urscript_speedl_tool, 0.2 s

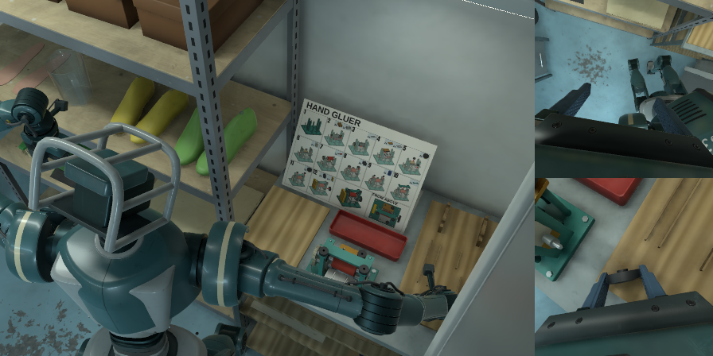R 366 1386 652, -13 88 46, 96 0 29, 53. L -512 989 814, 0 100 0, 88 0 -47, 110. Base. Camera 1421, -2 79 62, 100 2 0

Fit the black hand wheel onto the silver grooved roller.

speedl(in_tool([0.000, 0.000, 0.000, 0.00, 0.00, 0.00]), a=5) # right
rq_move(157) # right
speedl(in_tool([0.000, 0.000, 0.000, 0.00, 0.00, 0.00]), a=5) # left
rq_move(0) # left
set_base([0.000, 0.000, 0.00])
